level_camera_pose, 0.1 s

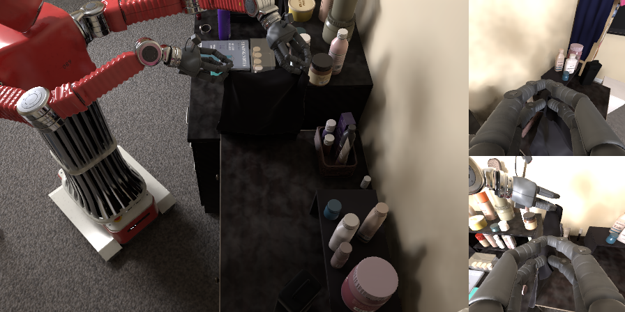R -29 856 898, 90 40 15, 16 1 -99, 0, tips 18 -4 147, 18 5 147, -18 9 145, -18 -8 146. L 199 857 906, 54 40 -74, -81 0 -59, 0, tips 19 3 148, 18 -6 149, -18 -8 147, -18 9 147. Camera 1300, 0 83 56, 100 0 0
R493714474590540515516501401000t500500500i500500500m500500500r500500500 L550714476554540426419500441000t500500500i500500500m500500500r500500500

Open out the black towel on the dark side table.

R493716471590541513514500401000t500526484i500463474m500468480r500533479 L550716472554541426419500441000t500473483i500540472m500535477r500463476
